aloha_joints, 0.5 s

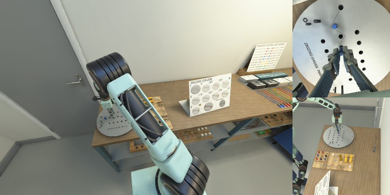R joints -37 47 -10 87 9 47 114, 519 284 60, 1 0 -100, 100 -1 1, 10. Torso joints 441. Base. Camera 1 119 693, 71 -15 -69, -20 -98 0
[-0.647, 0.813, -0.176, 1.511, 0.166, 0.827, 1.994, 0.07, 0.441, 0.000, 0.000, 0.000]

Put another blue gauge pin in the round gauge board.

[-0.645, 0.832, -0.174, 1.502, 0.168, 0.817, 1.993, 0.00, 0.441, 0.000, 0.000, 0.000]
